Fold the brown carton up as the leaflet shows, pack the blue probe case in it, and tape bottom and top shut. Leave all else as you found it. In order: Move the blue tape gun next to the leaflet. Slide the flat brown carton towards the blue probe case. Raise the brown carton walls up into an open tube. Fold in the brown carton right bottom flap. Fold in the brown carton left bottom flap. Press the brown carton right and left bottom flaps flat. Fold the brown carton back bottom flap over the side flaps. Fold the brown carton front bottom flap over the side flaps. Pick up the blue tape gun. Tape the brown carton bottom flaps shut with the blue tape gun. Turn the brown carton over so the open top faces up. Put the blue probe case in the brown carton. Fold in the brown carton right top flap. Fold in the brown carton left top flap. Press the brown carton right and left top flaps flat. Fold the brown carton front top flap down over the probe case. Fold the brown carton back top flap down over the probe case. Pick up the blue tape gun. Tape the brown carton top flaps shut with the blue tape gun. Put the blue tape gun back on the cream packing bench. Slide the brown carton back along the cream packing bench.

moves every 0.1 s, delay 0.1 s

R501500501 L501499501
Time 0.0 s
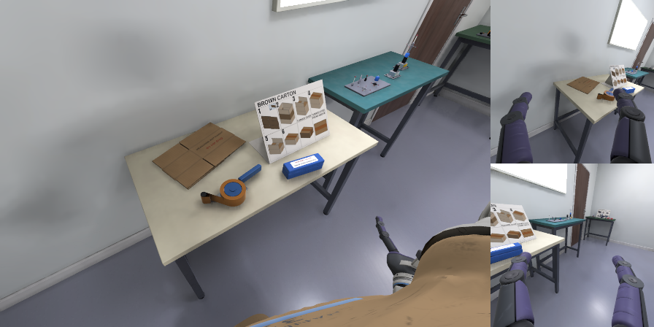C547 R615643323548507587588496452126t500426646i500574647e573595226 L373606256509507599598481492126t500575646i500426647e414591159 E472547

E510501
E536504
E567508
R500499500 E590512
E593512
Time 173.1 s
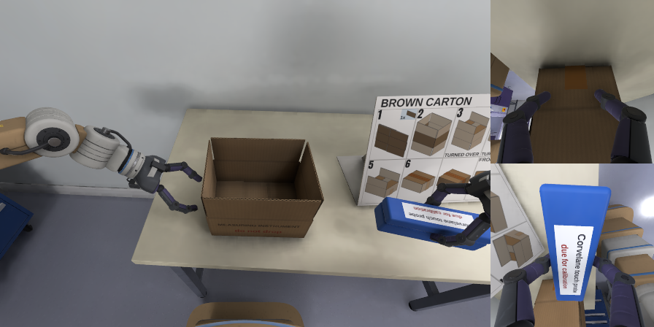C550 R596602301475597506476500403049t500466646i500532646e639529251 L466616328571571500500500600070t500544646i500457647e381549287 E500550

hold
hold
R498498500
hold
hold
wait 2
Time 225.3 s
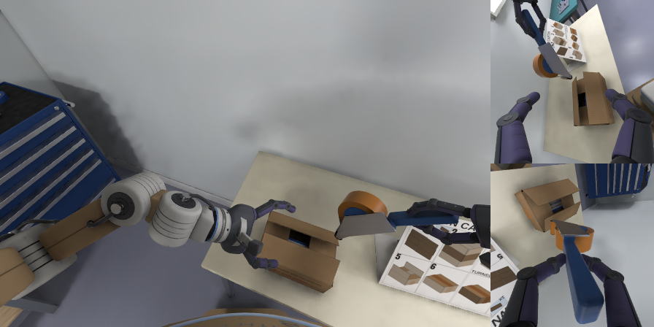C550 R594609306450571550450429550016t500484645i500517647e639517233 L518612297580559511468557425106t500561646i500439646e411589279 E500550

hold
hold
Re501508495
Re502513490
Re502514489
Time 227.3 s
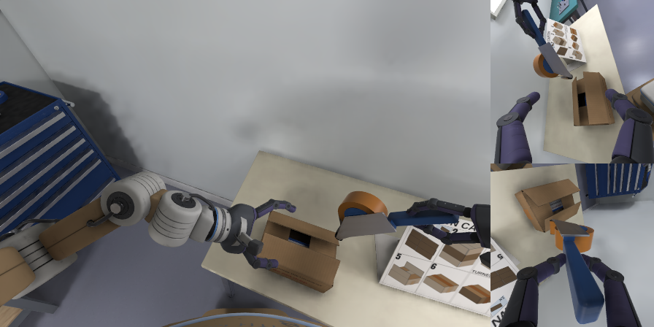C550 R594609306450571550450429550016t500484645i500517647e639538220 L518611297580559511468557425106t500561646i500439646e411589279 E500550

Ri500463476e497520496
Re496521497
Re495523497
Re494525499
Re495521500
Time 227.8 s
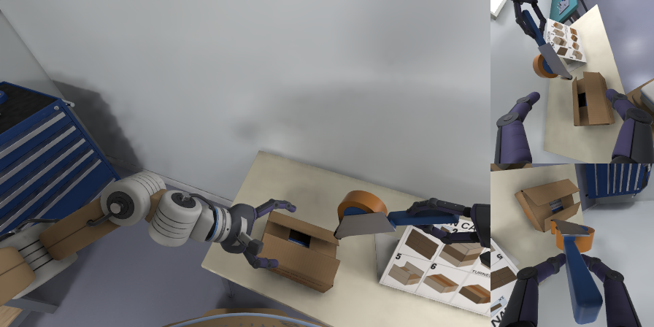C550 R594609306450571550450429550016t500484645i500516647e637549217 L518611297580559511468557425106t500561646i500439646e411589279 E500550

Re495518500
hold
hold
hold
R493500510499500499500e508484518
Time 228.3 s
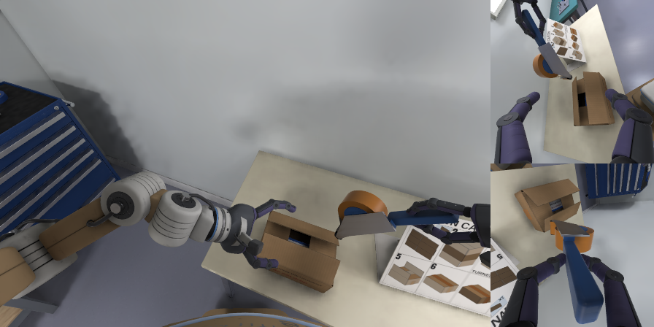C550 R594609306450571550450430550016t500484645i500516647e636554217 L518612297580559511468557425106t500561646i500439646e411589279 E500550

R487502522498500498500e513470538
R485504527498500498500e512462546
R485503527498500497500e507463551
R484503526498500497500
R485503526498501498500
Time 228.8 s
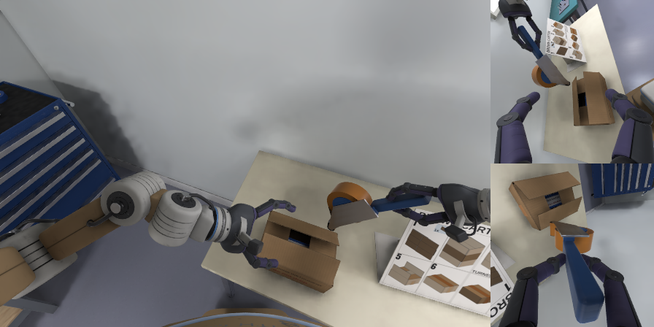C550 R588612318454576546446435554016t500484645i500516647e641539236 L518612297580559511468557425106t500561646i500439646e411589279 E500550

R485503526498501498500e491486547
R485503526498500497500e488494544
R484503527498500498500e486499540
R485503525499500498500e487503534
R490500514500500499500e490504519
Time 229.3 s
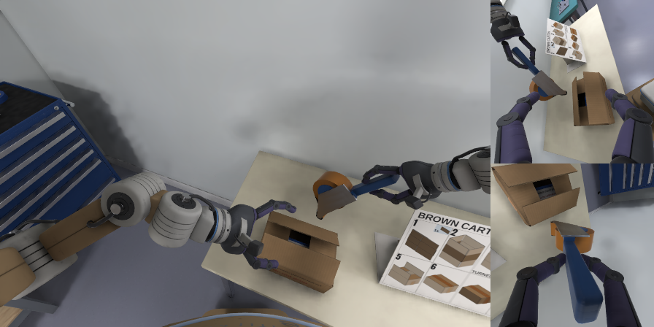C550 R580616333458581541443442557016t500484646i500516647e636532261 L518612297580559511468557425106t500561646i500439646e412589279 E500550

Re496502508
hold
hold
hold
hold
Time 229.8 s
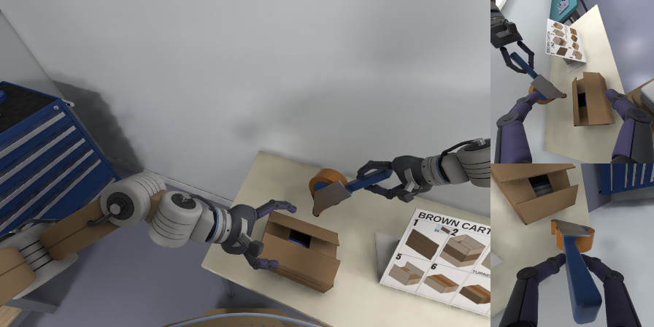C550 R579616336459582541442442558016t500484646i500516647e634532265 L518611297580559511468557425106t500561646i500439646e412589279 E500550

R496476488501496501500
R492454476502492502500
R490444470502490503500
R490445469502489504500
R490445471502489504500
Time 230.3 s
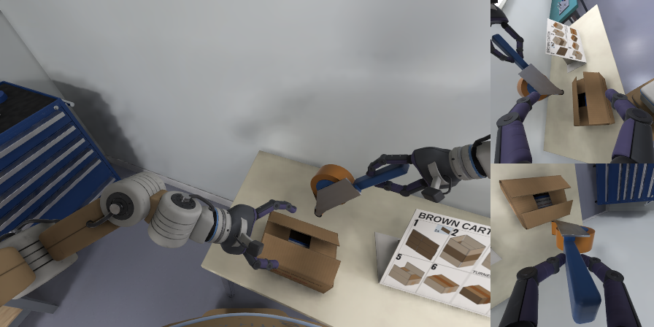C550 R576599326453580538437440550016t500484646i500516647e637530256 L518611297580559511468557425106t500561646i500439646e412589279 E500550

R490445472502489503500
R490445472501489503500
R490447472501489503500
R490446471501489503500
R490449472501490503500
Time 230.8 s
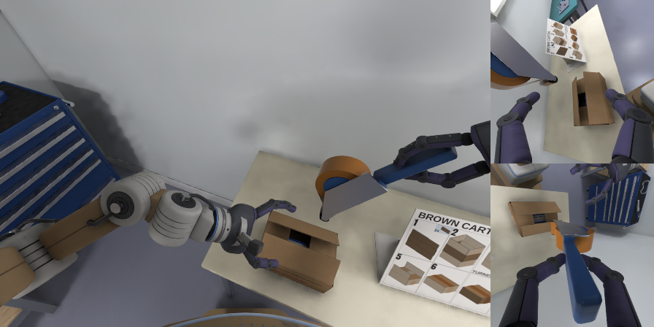C550 R571571312443577530432436535016t500484646i500516647e640528245 L518611297580559511468557425106t500561646i500439646e412589279 E500550

R493466482501493503500
R497487494500497502500
hold
R499498499
hold
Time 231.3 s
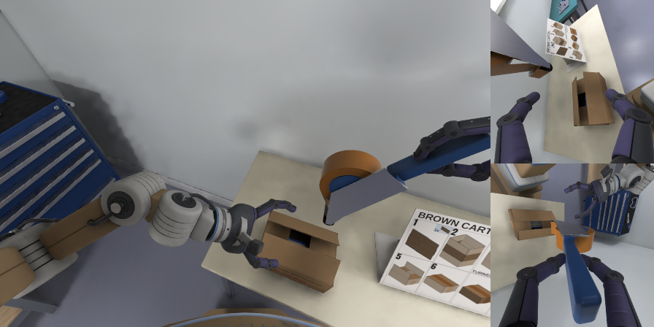C550 R569560306440575526431434529016t500484646i500516647e640526244 L518611297580559511468557425106t500561646i500439646e412589279 E500550

R498500497 L498501498
R498505498e500508502 L498507498e502509498
R498512498e500516504 L499513498e503517499
R499517499e500522503 L499519499e503522499
R499521499e500524502 L499523499e502524497
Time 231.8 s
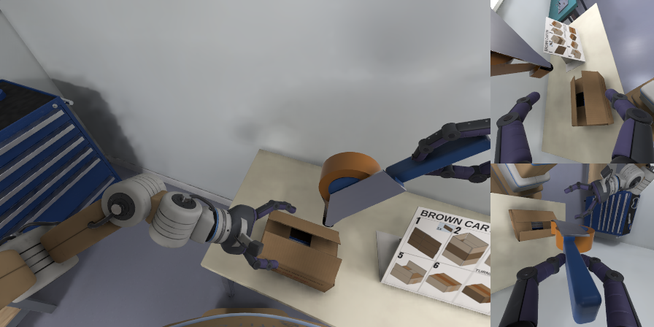C550 R569561306440575526431434529016t500484646i500516647e640526245 L518612297580559511468557425106t500561646i500439646e412589278 E500550

R499523498e500525501 L499524499e501524496
R499521497e500523501 L499521499e501522498
R499516498e500520501 L498516499e502519501
R499515499e500520502 L498517498e502520501
R498518499e500522502 L499520498e502521500
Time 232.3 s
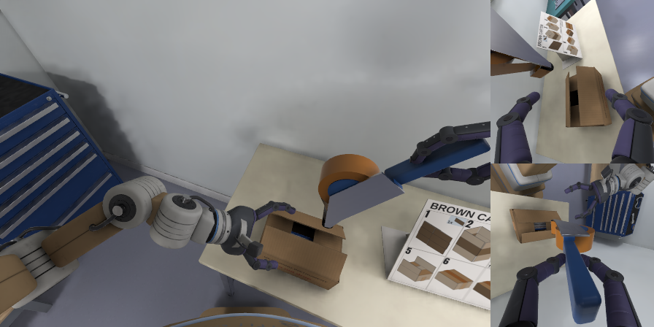C550 R569562306440575526431434529016t500484646i500516647e640527245 L518613297580559511468557425106t500561646i500439646e412590277 E500550

R498517498e500521502 L499518499e502520501
R499517498e500520501 L499518499e502520501
R499518498e500521501 L499519499e502521500
R499517499e500521502 L499518499e502520501
R499518499e500521502 L499519499e501520500
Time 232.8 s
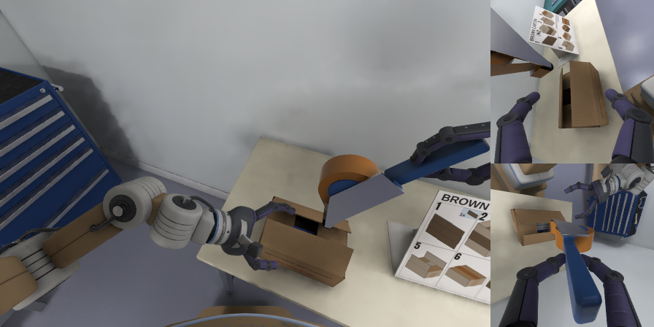C550 R569562306440575526431434529016t500484646i500516647e640528245 L518613297580559511468557425106t500561646i500439646e413591276 E500550

R499516498e500520501 L499518499e501520501
R499516498e500520501 L499517499e502520501
R499516498e500520502 L499517499e502520501
R499518499e500522502 L499520498e502521500
R499518499e500522502 L499519498e502521500
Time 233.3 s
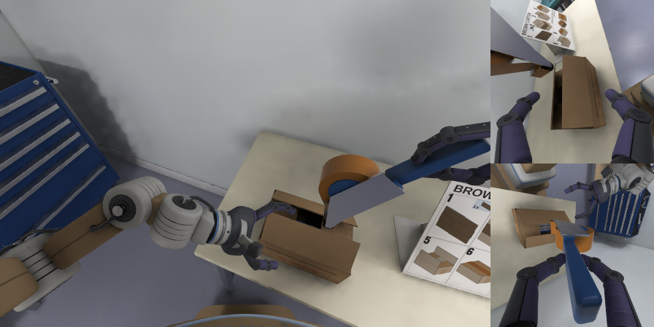C550 R569562306440575526431434529016t500484646i500516647e640530246 L518613297580559511468557425106t500561646i500439646e413592276 E500550

R498515498e500521503 L499516499e502520502
R498508498e499518505 L499509499e503515505
R499502498 L499503499e502508504
L499500499
hold
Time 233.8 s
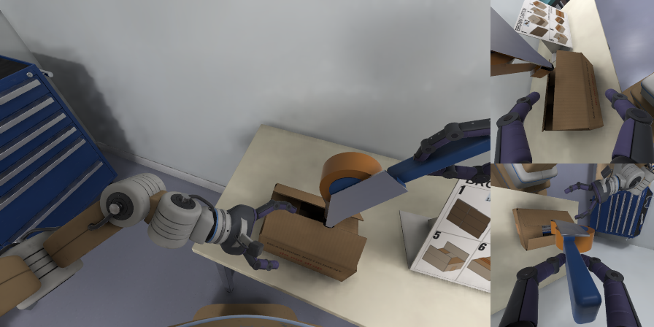C550 R569560305440575526431434529016t500484646i500516647e640531247 L518611297580559511468557425106t500561646i500439646e414592276 E500550

hold
hold
R478497508500500498500
R457495517500500495500e481491558
R448494521500500494500e473478562 Le501500500
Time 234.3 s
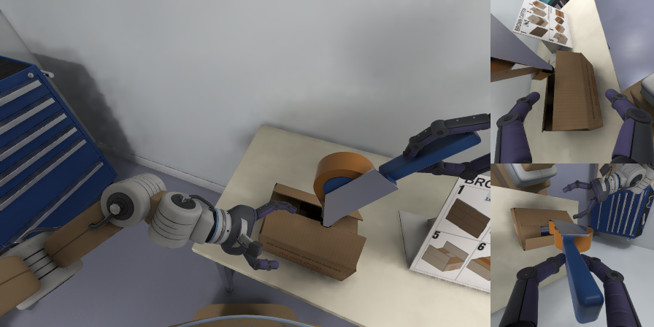C550 R563560308442577526429436530016t500484646i500516647e638531253 L518612297580559511468557425106t500561646i500439646e413592277 E500550

R452495518500501494500e470473548
R472496509501501496500e480481528 Le496495510
R491496501e494493508 Le490485515
Re500499500 Le488482517
R497498500500500501500 L500499499e490484515
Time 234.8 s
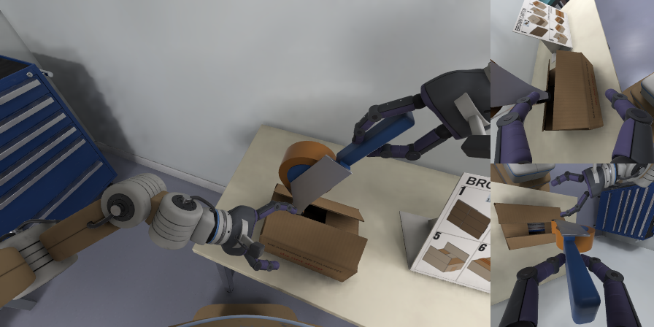C550 R548559314449582526424443530016t500483646i500516646e628521274 L519612296580559511468557425106t500561646i500439646e412589279 E500550

R479496508500500498500e482485519 L504500502497496498500e498492508
R459495516500500495500e463469532 L509500506493492497500e507502500
R449498519500500493500e452462533 L518501511488485495500e518511495
R450502518499501493500e447462526 L527502514484480493500
R452506518498501492500e440469525 L533502515482477492500
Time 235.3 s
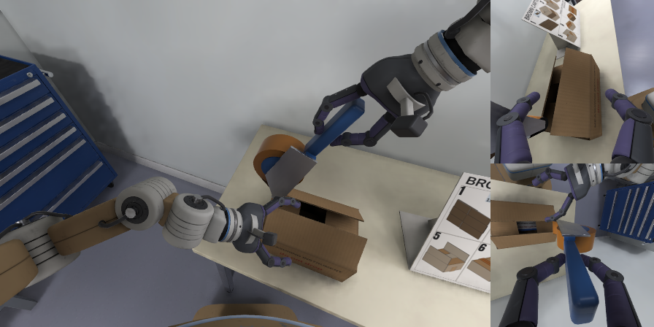C550 R532560321457587524419451531016t500483646i500516646e614510285 L525612300581557516484547413106t500561646i500439646e414587281 E500550

R455510517498500491500e435481525 L534502516481476491500
R460517514498500492500e440494521 L532502516481476492500
R468523511498500493500e450498514 L531502516482477492500
R481530506498500495500e466504510 L531504515483477492500
R492535501499500497500e483513510 L527507512484479493500
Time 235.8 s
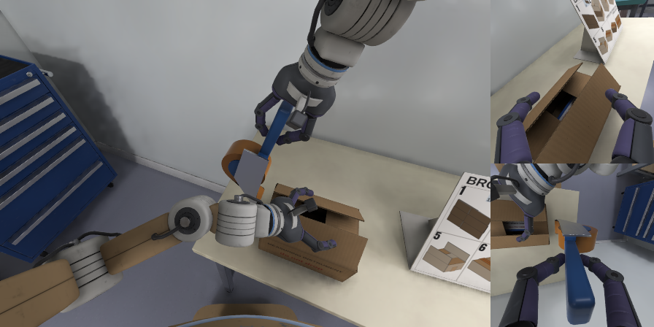C550 R511572330473595518411468534016t500483646i500515646e580501297 L545615311578553533533509406106t500561646i500439646e436595273 E500550

R498540499500500498500e491521511 L517515507490487496500
R500539498500500499500e493521510 L507523503
R499531498500500499500e494519508 L501527500
R499518498 L499525499
R500507498500500500500 L498523498
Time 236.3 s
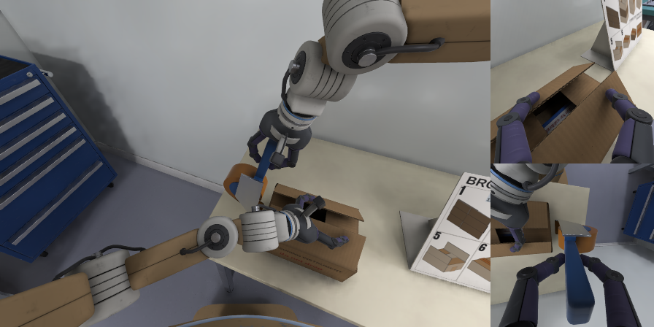C550 R510590330477596517410472534016t500483646i500515646e576509301 L550625313577553536543500410106t500562646i500439646e441596270 E500550

L499523498
L499522498
L499519499
L498513499
Li500500501
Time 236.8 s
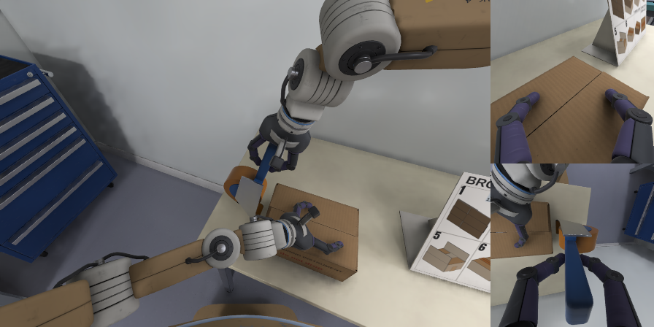C550 R510591330477596517410472534016t500483646i500515646e576510302 L550633314577552537544500410106t500561646i500439646e442598268 E500550

L498508499
hold
L498508498499500502500t500501501
hold
R501498499
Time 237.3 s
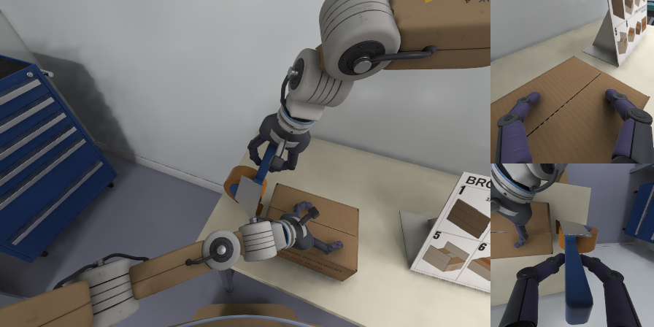C550 R510591331477596517410473534016t500483646i500515646e576511302 L550633314577551538544500410105t500561646i500439647e442598267 E500550

hold
Rt500521491i500466478 Li500499500
hold
Lt500501499
hold
R505498497500500500500
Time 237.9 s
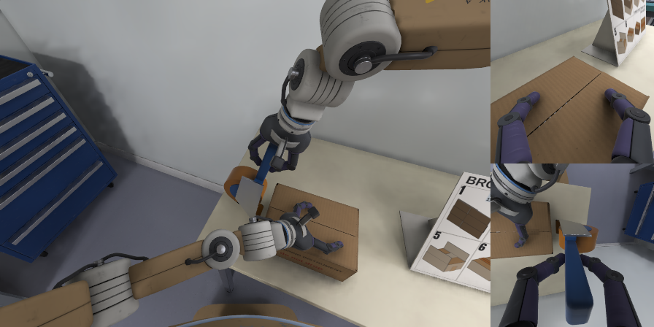C550 R511591331477596517410473534016t500483646i500515646e576511302 L550633314577551538544500410105t500561646i500439647e442598267 E500550

R512498494500500499500
R513497494499500496500 Lt500502500
R508497496497500492500 Li500499500
R502497498495500489500 L498508499
R498497499494500487500e461489497
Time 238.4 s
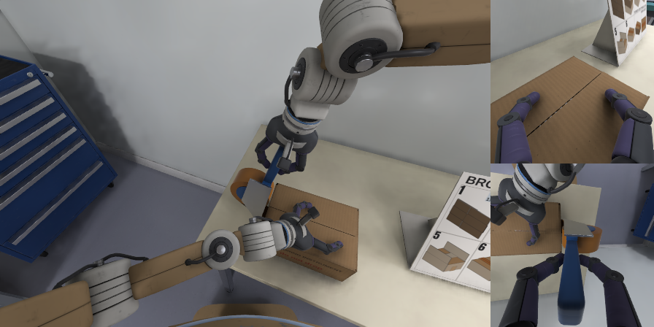C550 R515591329485598513408482535015t500482647i500514645e575509302 L550633314577551538544500410105t500561646i500439647e441598267 E500550

R498497499494500486500t500523490i500468480
R499497500495500486500e454490491 Li500498500
R500494500497500489500i500470482e462489489
R502489498e480489491
R505490497499501497500e491490493
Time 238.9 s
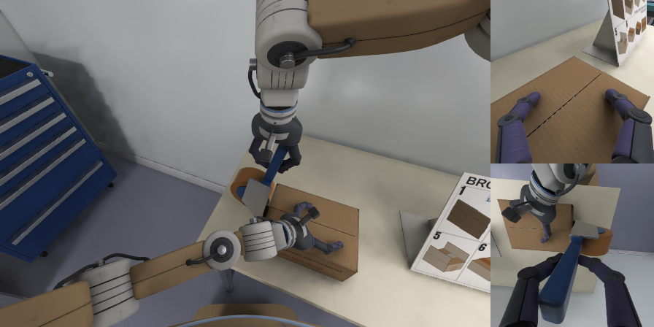C550 R515590329506600505407504535015t500482647i500514643e556504299 L550634314577551538544500410105t500562646i500440647e442598267 E500550

Re493495496 Li500497500
R504497498
hold
hold
R508492496
R513486494t500522489i500468483 Li500496500
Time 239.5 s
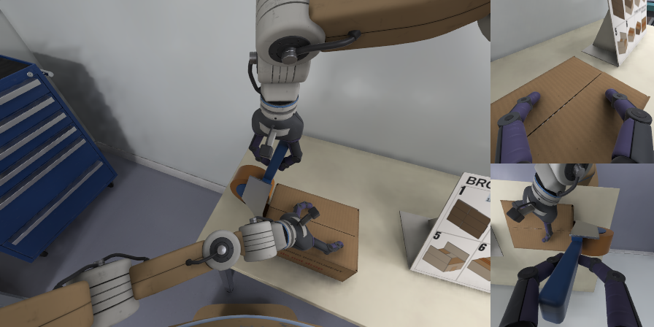C550 R515588329506600505407504536015t500483647i500515644e555501297 L550634314577551538544500410105t500562646i500440647e442598267 E500550

R518485492500500500500 Li500496499
R520487491502500503500
R521490491502500504500
R522492491502500505500
R522494491502501505500
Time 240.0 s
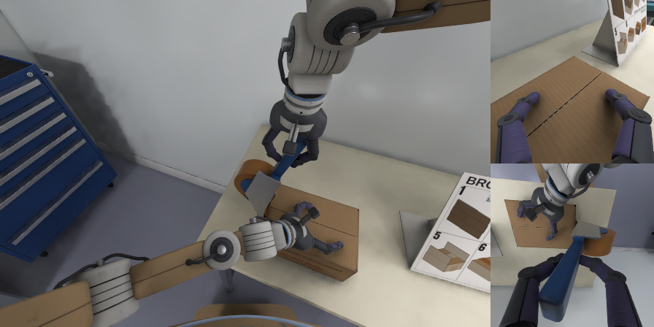C550 R521582326498600509407495535016t500484647i500516644e570497296 L550634314577551538544500410106t500561646i500440647e442598267 E500550

R522496490502501505500
R522498490502500506500 Li500496500
R522500491502500506500
R521500490501500505500
R520500490501500504500t500522489i500467484
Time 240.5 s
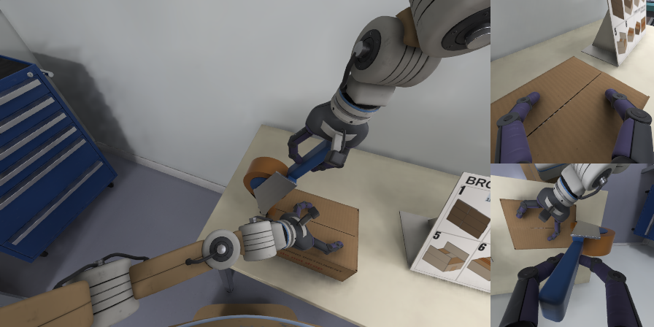C550 R531581323482597516409477535016t500484647i500516644e593499293 L550634314577551538544500410106t500561646i500439647e442598267 E500550

R520501491501500503500
R519502491500500501500 Li500496499
R512501494 Lt500502499
hold
Lt500503499
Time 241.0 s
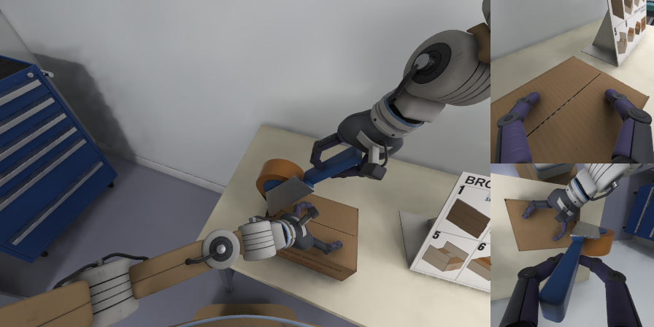C550 R540581319474595518411469534016t500484647i500516644e607503288 L550634314577552537544500410106t500561646i500439646e441598268 E500550

Lt500503500
Ri500468485 L498506498
L495498495i500496500
L490490490499502502500
L481488481499505501500e477503501
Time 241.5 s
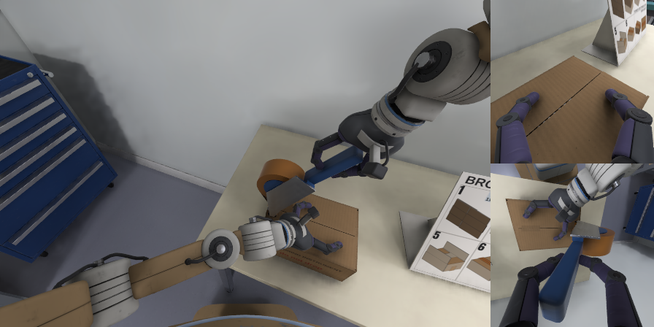C550 R540581319475595518411470534016t500484647i500516644e606502287 L549634313576553537544500410109t500562646i500437646e441598267 E500550

L472491473500508501500t500499500i500502500e468503500
L467495470500510502500t500498500i500504500
L467497470499510502500
Rt500523488i500469486 L472500474499509502500
R500501498 L477503478499508502500
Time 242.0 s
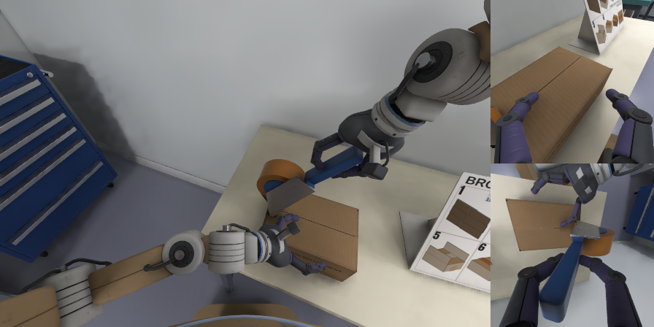C550 R540581319475595518411470534016t500484647i500516644e607502287 L535630300579555526531500405107t500562646i500438646e424600265 E500550

L483507485499506501500
L490509491500504501500
L495511495
L498511498
L498510499
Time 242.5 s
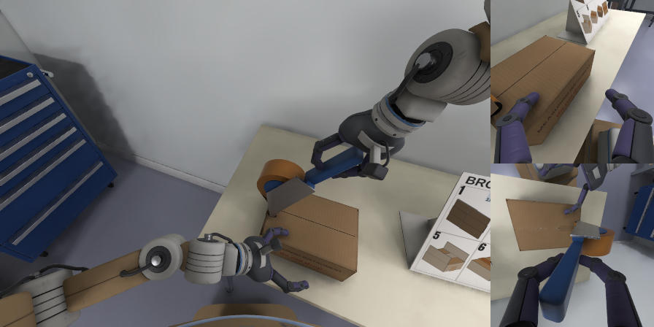C550 R540581319475595518411470534016t500484646i500516644e607502287 L528634293580557519522501403107t500562646i500439646e417600263 E500550

L498509499i500501501
hold
Li500501502
R502501498499501499500
R512502494500501501500 Li500502502
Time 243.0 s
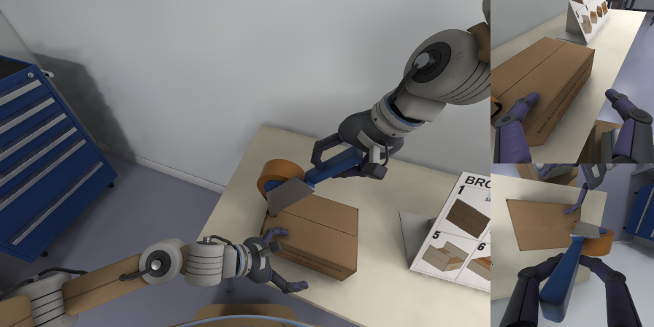C550 R540581319475595518411470534016t500484646i500516644e607503288 L528634293580556520522504403107t500561646i500438646e416601263 E500550

R524503489500501503500
R531504487501501503500t500524487i500470487e532511477
R531505487501500503500e531512474
R530505487501500503500
R528505487500500503500
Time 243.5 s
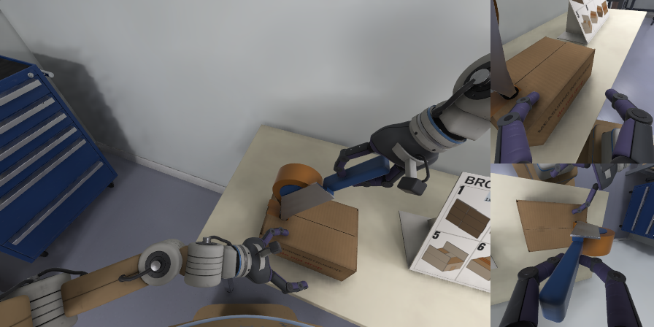C550 R553583314468592521414462534016t500484646i500516644e625510274 L527634293580556521522504403107t500561646i500438647e416601263 E500550

R529505487500500503500
R529505487501500502500 Li500502501
R529505487501500502500
R529505488501500502500
R529505488501500502500
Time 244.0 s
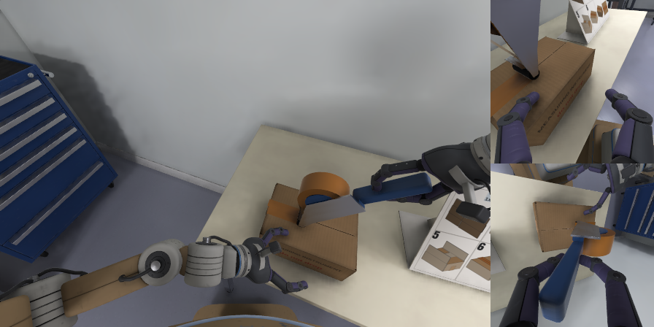C550 R569586308460588524417454532016t500484646i500516644e638524254 L527634293580556521522504403107t500561646i500438647e416601263 E500550

R529506487500500502500
R529506488500500502500
R528506488500500502500 Li500503501
R529506488501501502500
R529506488501501502500
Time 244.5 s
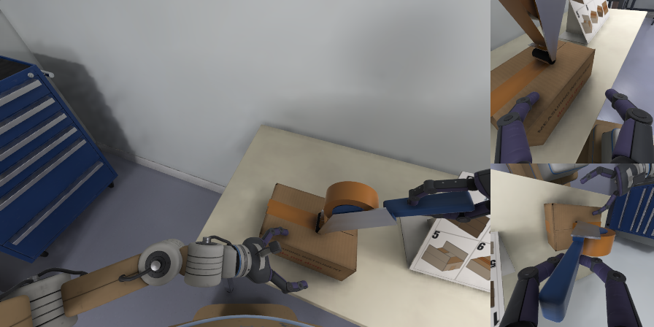C550 R583589302453584526421447531016t500484646i500516644e641535237 L527634293580556521522504403107t500561646i500438647e416601263 E500550

R528506488500500501500t500524486i500470488
R528506488500500501500
R528506489500500501500e497501481
R527506489500500501500e497493482
R522505491500500501500e499491488
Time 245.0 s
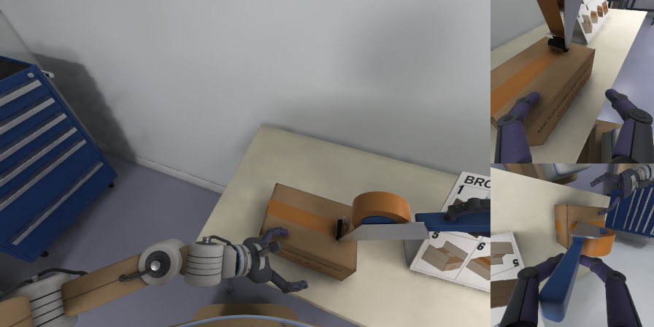C550 R600592295446579529426439529016t500484646i500517644e640542220 L527634294580556521522504403107t500561646i500438646e416601263 E500550

R515503494501500502500e499492491 Li500504501
R509502496503500508500e498496490
R505502498505500514500e497500491
R503501499507501517500i500472488
R503501499507501517500 Li500504502
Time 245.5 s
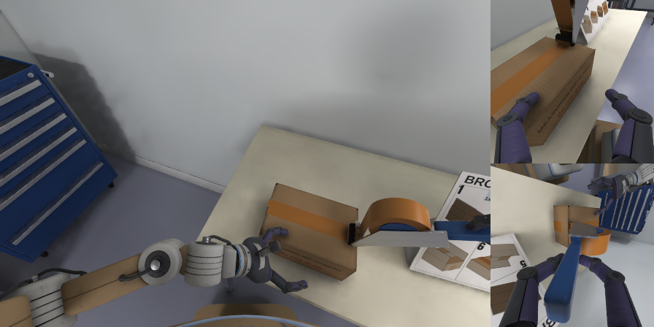C550 R606594292435568533436427525016t500484646i500516645e639540216 L527634294580556521522504403107t500561646i500439646e416601263 E500550

R504501498507500516500i500469486
R506500497506500513500
R510500496504501508500t500521489i500466483
R512501495501501504500
R511504494500500502500
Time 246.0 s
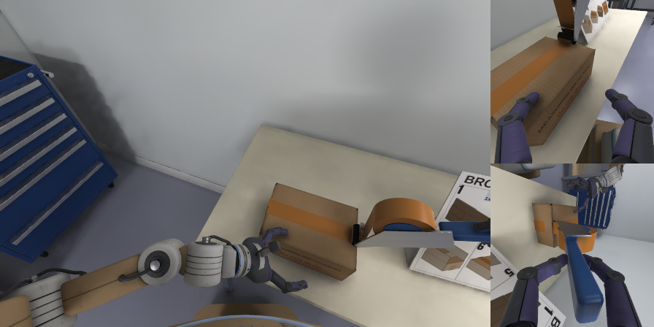C550 R609595291420545540458411516015t500487644i500519648e638541215 L527634294580556521522504403107t500561646i500439647e415601263 E500550

R509507495
R505509498501500501500
R501509499502500503500 Li500505501
R496507501502500505500
R493506502503500507500
